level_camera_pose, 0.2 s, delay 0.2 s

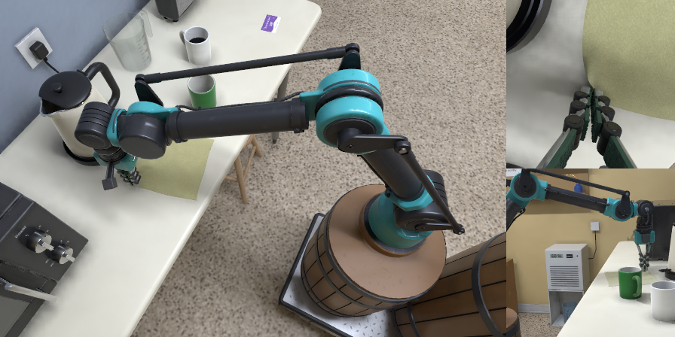R -301 847 406, 0 100 0, 98 0 -21, 2. Camera 1766, 2 89 47, 100 -2 0
R425712351500600500598500479002

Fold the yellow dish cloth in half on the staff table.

R425709351500600500598500479003
